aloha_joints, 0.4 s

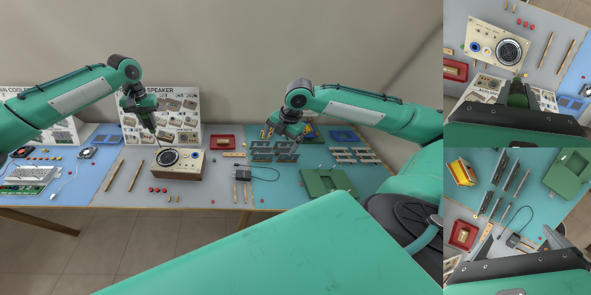R joints 76 79 -73 129 90 -94 -61, 425 -373 184, 0 0 -100, -94 -34 0, 110. L joints 92 22 -85 80 91 -97 -136, 658 84 226, -3 1 -100, 25 97 1, 29. Torso joints 626. Base. Head -20 49. Camera 129 -28 613, 62 -23 -75, -34 -94 0
[1.603, 0.392, -1.481, 1.403, 1.596, -1.699, -2.377, 0.26, 1.326, 1.379, -1.272, 2.246, 1.567, -1.640, -1.058, 1.00, 0.626, 0.000, 0.000, 0.000, -0.351, 0.849]

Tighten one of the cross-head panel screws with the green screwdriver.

[1.632, 0.396, -1.505, 1.403, 1.634, -1.668, -1.554, 0.00, 1.334, 1.379, -1.266, 2.246, 1.576, -1.649, -1.058, 1.00, 0.622, 0.000, 0.000, 0.000, -0.352, 0.849]
